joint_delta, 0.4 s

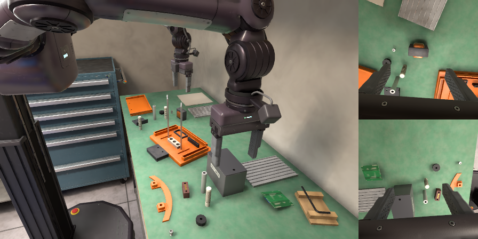R joints 115 49 -125 68 -81 21 8, 559 -424 1037, 1 1 -100, -99 -14 -1, 80. L joints 111 30 -123 86 -69 19 -10, 550 185 989, 0 0 -100, 42 -91 0, 91. Torso joints 772. Base. Camera 373 -787 1329, 15 87 -46, 99 -17 0

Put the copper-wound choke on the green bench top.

R527488470499499523500530 L558498520494438550480518 B500500500
